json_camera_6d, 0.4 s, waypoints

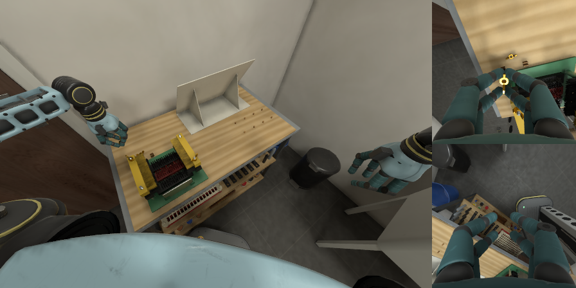R 404 94 398, 0 58 81, -30 78 -55, 20, tips 18 -18 131, 19 18 131, -19 18 131, -19 -18 131. L -378 -14 566, -1 57 82, 95 -25 18, 0, tips 19 8 130, 19 -7 131, -19 -8 131, -19 7 131. Base. Head 11 54. Camera 611, 0 -58 -81
{"right": {"position": [0.404, 0.094, 0.398], "rotation": [0.953, 0.246, -0.179, -0.304, 0.776, -0.553], "gripper": 0.020, "thumb": [0.018, -0.018, 0.131], "index": [0.019, 0.018, 0.131], "middle": [-0.019, 0.018, 0.131], "ring": [-0.019, -0.018, 0.131]}, "left": {"position": [-0.378, -0.014, 0.566], "rotation": [-0.309, -0.784, 0.539, 0.951, -0.250, 0.181], "gripper": 0.000, "thumb": [0.019, 0.008, 0.130], "index": [0.019, -0.007, 0.131], "middle": [-0.019, -0.008, 0.131], "ring": [-0.019, 0.007, 0.131]}, "base": [0.000, 0.000, 0.000], "head": [0.199, 0.949]}

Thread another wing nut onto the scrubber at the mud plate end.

{"right": {"position": [0.404, 0.094, 0.398], "rotation": [0.953, 0.247, -0.177, -0.304, 0.776, -0.552], "gripper": 0.020, "thumb": [0.018, -0.018, 0.131], "index": [0.019, 0.018, 0.131], "middle": [-0.019, 0.018, 0.131], "ring": [-0.019, -0.018, 0.131]}, "left": {"position": [-0.287, -0.014, 0.479], "rotation": [-0.187, -0.801, 0.569, 0.982, -0.150, 0.113], "gripper": 0.000, "thumb": [0.019, -0.001, 0.127], "index": [0.019, 0.008, 0.123], "middle": [-0.019, 0.008, 0.123], "ring": [-0.019, -0.009, 0.123]}, "base": [0.000, 0.000, 0.000], "head": [0.196, 0.949]}
